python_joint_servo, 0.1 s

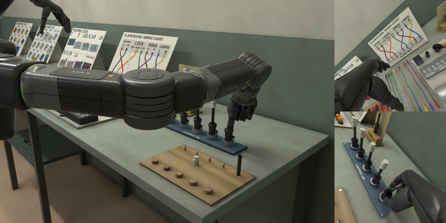R joints 94 62 -80 62 112 -69 -33, 588 -436 860, -12 12 -99, 85 52 -4, 11, tips 15 29 124, 15 65 125, 7 45 63, -10 42 56, -22 41 51. L joints 114 71 -56 108 87 -104 35, 439 361 1104, 0 0 -100, -100 0 0, 96, tips 15 12 123, 21 -106 124, 4 -106 125, -13 -107 122, -28 -104 102. Torso joints 181. Base. Camera -113 -926 1197, 64 70 -32, 74 -68 0
right.servo_j([1.646, 1.087, -1.402, 1.082, 1.955, -1.198, -0.578])
right.gripper.move(0.011)
right.move_thumb(0.015, 0.029, 0.124)
right.move_index(0.015, 0.065, 0.125)
right.move_middle(0.007, 0.045, 0.063)
right.move_ring(-0.010, 0.042, 0.056)
right.move_little(-0.022, 0.041, 0.051)
left.servo_j([1.987, 1.242, -0.986, 1.893, 1.516, -1.808, 0.608])
left.gripper.move(0.096)
left.move_thumb(0.015, 0.012, 0.123)
left.move_index(0.021, -0.106, 0.124)
left.move_middle(0.004, -0.106, 0.125)
left.move_ring(-0.013, -0.107, 0.122)
left.move_little(-0.028, -0.104, 0.102)
torso.move(0.181)
base.move(0.000, 0.000, 0.000)

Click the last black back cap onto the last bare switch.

right.servo_j([1.644, 1.087, -1.401, 1.081, 1.956, -1.198, -0.580])
right.gripper.move(0.000)
right.move_thumb(0.016, 0.038, 0.122)
right.move_index(0.017, 0.056, 0.123)
right.move_ring(-0.010, 0.041, 0.057)
right.move_little(-0.021, 0.041, 0.051)
